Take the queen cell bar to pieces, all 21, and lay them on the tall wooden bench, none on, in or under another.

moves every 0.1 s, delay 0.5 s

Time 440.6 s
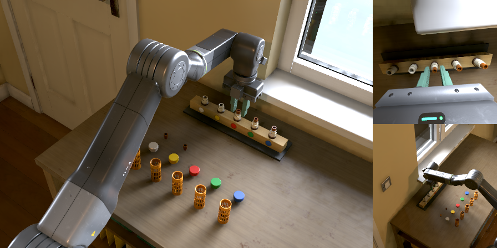C544 R554718487501600499582499443026e496628421

hold
R499499499501500500496
hold
R500499499500500500497
hold
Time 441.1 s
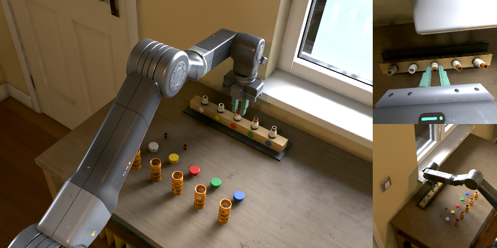C544 R554718487501600499582499443014e496628421

R500499499500500500497
hold
hold
hold
R500498499
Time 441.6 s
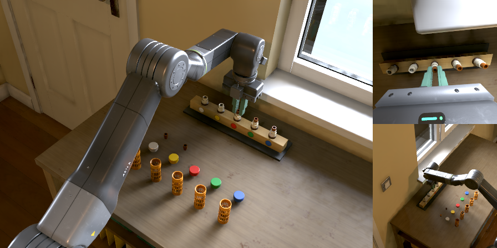C544 R553718487501600500582499443012e496628421

R500496500
R500495500
R500495499
R500494499
R500493499
R499493499
R499494499
R499496500
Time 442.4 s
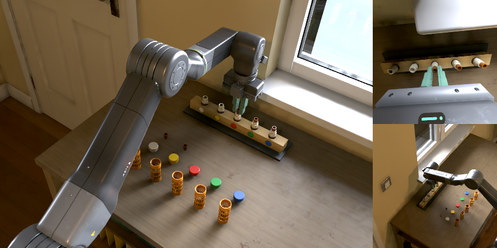C544 R553717487500600500582500443012e496628421

R500498500
R500499499
hold
hold
R499496498
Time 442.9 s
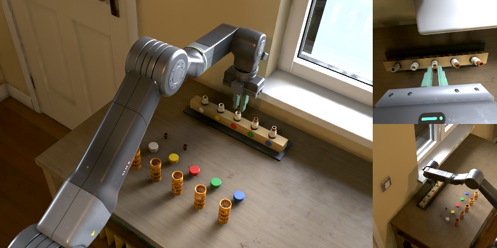C544 R554714487501600500582499443012e496626420

R497494497
R494494492
R491496487
R486498479
R481501472
R478505466
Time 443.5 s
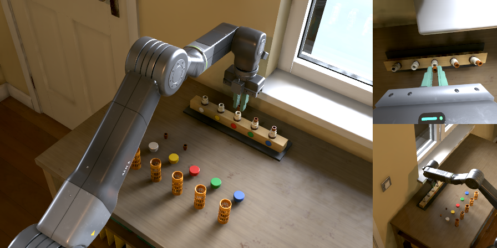C544 R554713487501600500582499443012e496626420

R476510464
R475514464
R475516465
R477516467
R480516470500500500497
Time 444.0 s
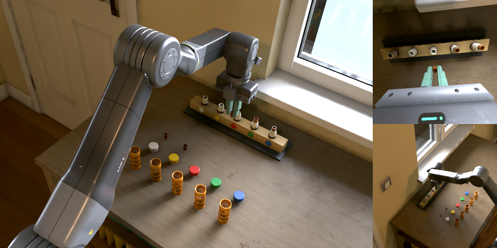C544 R546713477501600500582499443012e492616414

R483516476
R486516482
R491517487
R495517491
R497514495
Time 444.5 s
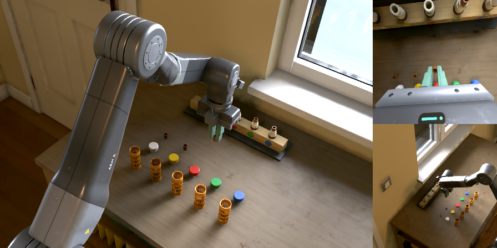C544 R533721459501600500582499443011e486604406

R498510497
R499506499
R500503500
hold
hold
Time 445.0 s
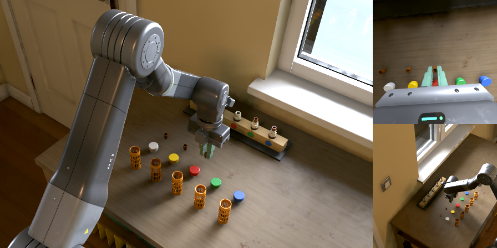C544 R528730451501600500582499443011e485603405

hold
R500499499500500500519
hold
hold
hold
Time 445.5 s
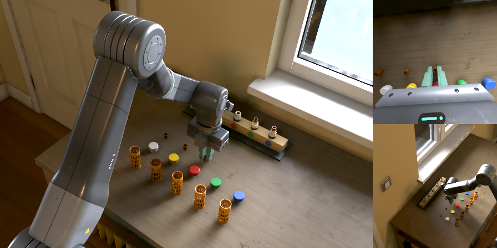C544 R528733451501600500582499443011e485605407

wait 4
R499496500
R500491500
R501485501
R503482502
R508482505
R515483509
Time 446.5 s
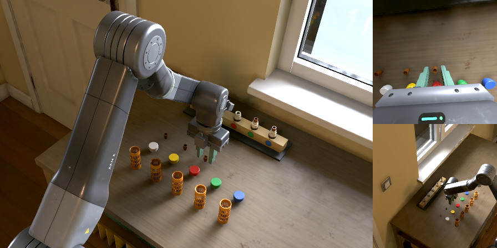C544 R528733451501600500582499443030e485605407

R522484514
R528483517
R531482519
R533481521
R533483522
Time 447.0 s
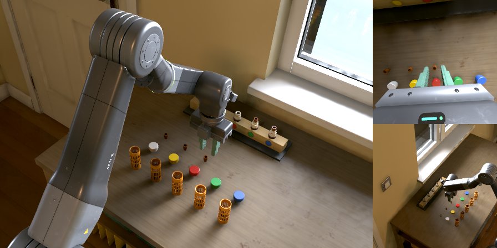C544 R530725453501600500582499443030e484602404

R532486522
R530490522
R528493521
R523496519
R519499516
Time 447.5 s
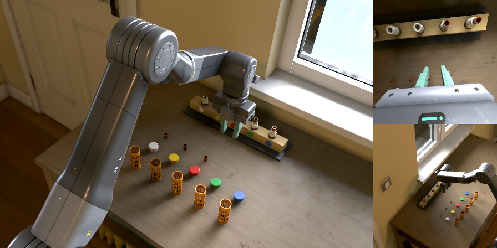C544 R547715463500600500582499443030e491607406

R515503513
R511507509
R506511505
R502512501
R500510500
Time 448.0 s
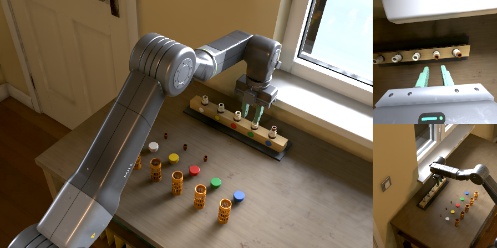C544 R562712475500600500582499443030e499619413

R500506499
hold
hold
hold
hold
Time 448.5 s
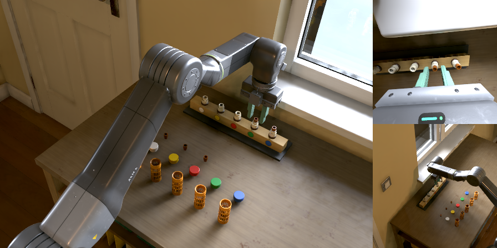C544 R566717478500600500582499443030e503628417

hold
R498500500
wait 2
R500499499
hold
R500499499500500500496
R499499499
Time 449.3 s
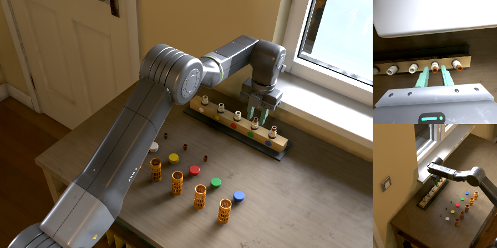C544 R566718478501600500582499443030e503628417

hold
R499499499500500500496
hold
R500499499500500500496
hold
R499499499500500500496
hold
